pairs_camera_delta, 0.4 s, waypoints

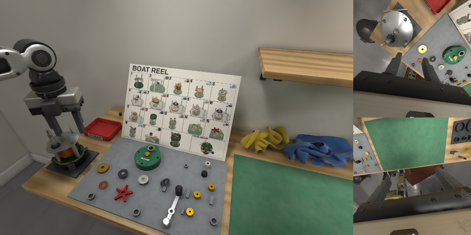R 396 4 198, 0 81 58, 97 13 -18, 110. L -305 35 493, 0 81 58, 98 -12 17, 50. Base. Head 13 36. Camera 481, 0 -81 -58

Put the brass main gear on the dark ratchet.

R: position x=+0 y=+0 z=+0 | L: position x=+54 y=+50 z=+28 rotation rx=+0.0 ry=+0.2 rz=-0.3 | base forward=+0 left=+0 turn_left=+0.0
